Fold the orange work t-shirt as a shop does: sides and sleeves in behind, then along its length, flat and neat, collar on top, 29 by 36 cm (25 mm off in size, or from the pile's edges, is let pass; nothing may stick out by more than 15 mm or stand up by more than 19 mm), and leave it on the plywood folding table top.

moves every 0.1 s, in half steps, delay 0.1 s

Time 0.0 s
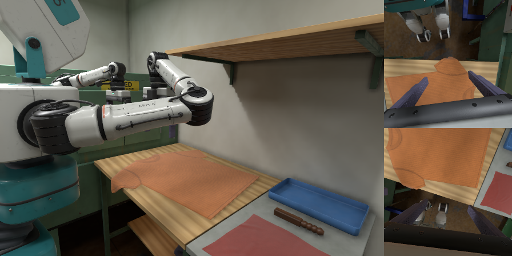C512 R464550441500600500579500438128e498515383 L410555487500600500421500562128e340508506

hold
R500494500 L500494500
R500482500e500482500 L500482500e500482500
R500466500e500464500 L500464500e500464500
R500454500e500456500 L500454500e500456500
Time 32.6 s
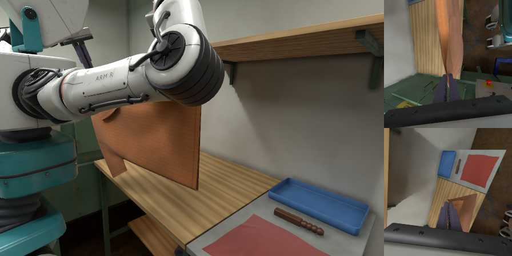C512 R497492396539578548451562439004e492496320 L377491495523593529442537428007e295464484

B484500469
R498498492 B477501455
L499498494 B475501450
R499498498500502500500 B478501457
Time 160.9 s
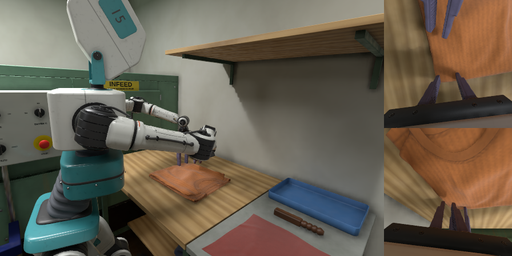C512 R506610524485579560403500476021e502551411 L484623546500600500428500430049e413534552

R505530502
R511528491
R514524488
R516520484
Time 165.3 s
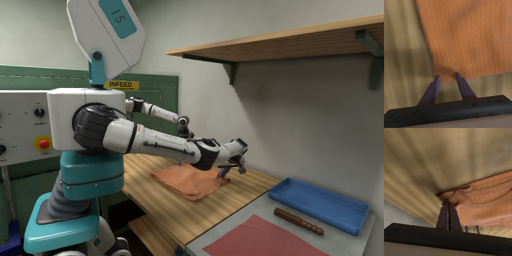C512 R538620503485579560403500476004e505555402 L485623545500600500428500430049e413534552

R500508500
R500506500
R500504500
hold
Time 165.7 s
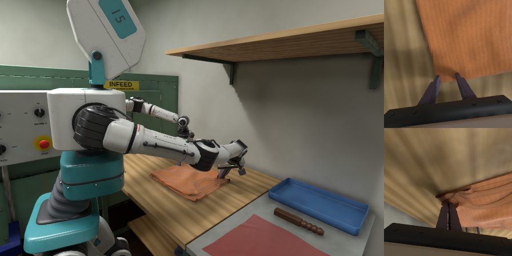C512 R538622503485579560403500476004e505556402 L485623545500600500428500430049e413534552

hold
R502502499
R505502497
R506502494
R508502493
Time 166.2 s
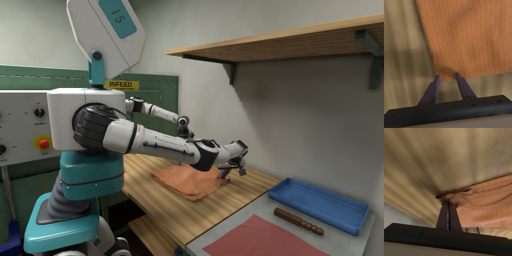C512 R538622502485579560403500476004e504556402 L485623545500600500428500430049e413534552

R508502493
R508502493
R509502492
R508502493
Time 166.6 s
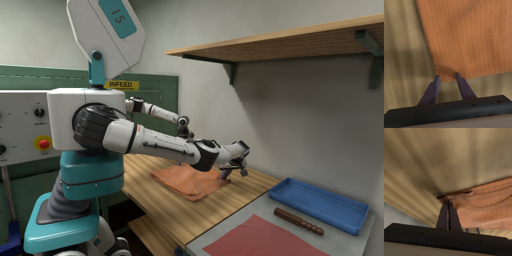C512 R540622501485579560403500476004e505556402 L485623545500600500428500430049e413534552

R505500497
hold
R500500500
hold
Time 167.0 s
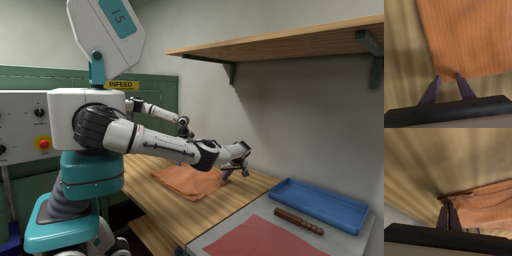C512 R541622500485579560403500476004e505556402 L485623545500600500428500430049e413534552

hold
R502496499
R502488499
R503478498 L498498501
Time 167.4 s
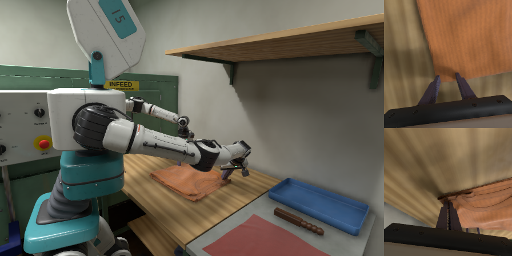C512 R541621500485579560403500476004e505556401 L485623545500600500428500430049e413534552

R503472494500500500512 L498490501
R502466487500498500500 L500476500
R504460479497496499526 L500466500500500500505
R501458474495494498500 L498470501
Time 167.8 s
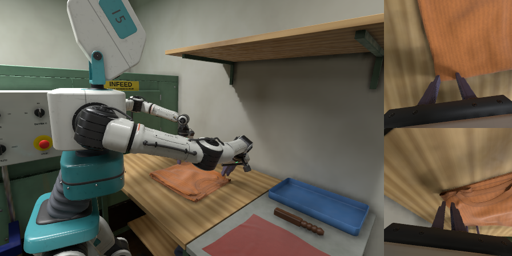C512 R542614498485579559403500475026e507553398 L485619546500600500428500430049e412533552

R500460468495492498515 L496476505
R498462460496490500500 L494476506
R497464454493490499516 L492474507500500500504
R493466447492488498500 L492472509
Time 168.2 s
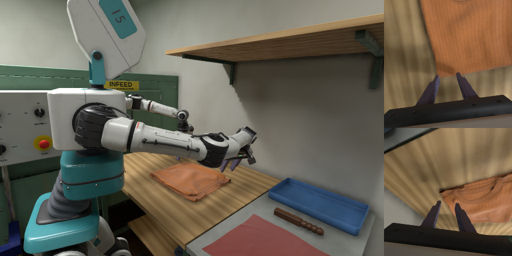C512 R542605489482582555405500469055e510548392 L483614546500600500428500430058e411531553

R489468440492488498515 L493470511500500500506
R485470433492488498500 L489472513
R481472430492486498513 L487472514500500500507
R479474429490486499500 L487472517
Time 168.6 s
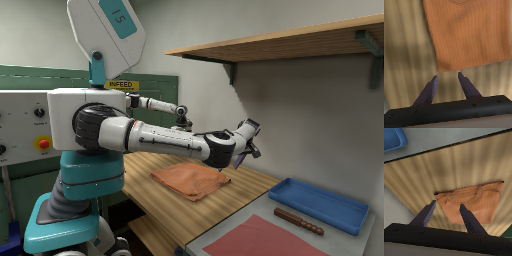C512 R540599477480585549407501462076e513544381 L481608549500600500428500430064e408528554

R477476430489486497511 L486472520498500501509
R472482433491486496500e501476449 L485472522498498501500
R471484436492486498509e498480451 L483472523500498500510
R469484437492486498500 L483474526
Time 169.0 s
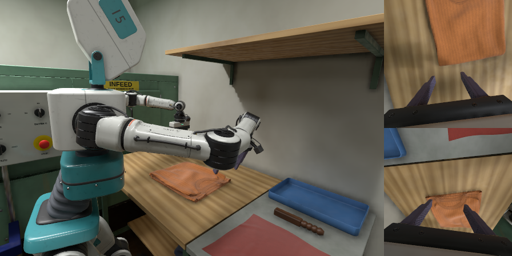C512 R535594462479589541412501452100e513539368 L478601553500600500429500430080e404526556

R467486438491486496508 L483476526501498502511
R466488439491488496500 L482478529501496502500
R465488442494488497505 L482480529500496500510
R463490443494488497500 L482482529500496500500
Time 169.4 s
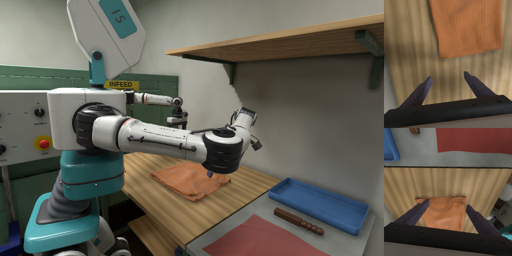C512 R527590446479592532418501443122e512537357 L474595560500600500430500428110e399524557

R465492446492490498504 L483484528500496500510
R465494451493490499500 L485486527
R465496455495490498500 L484490525500498500507
R467498459495490496500 L485492522500496500500
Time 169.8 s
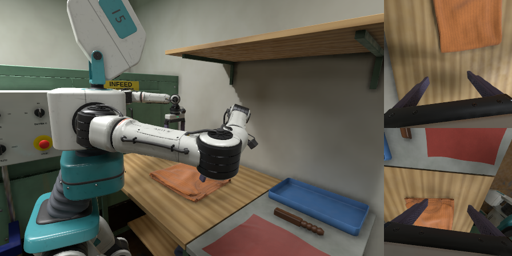C512 R520589436479594527422500437126e509535347 L470592565500600500432500427121e396523558

R472498463496492498500 L488492520
R484498479
R494500494
R500502500498500501500 L500500500
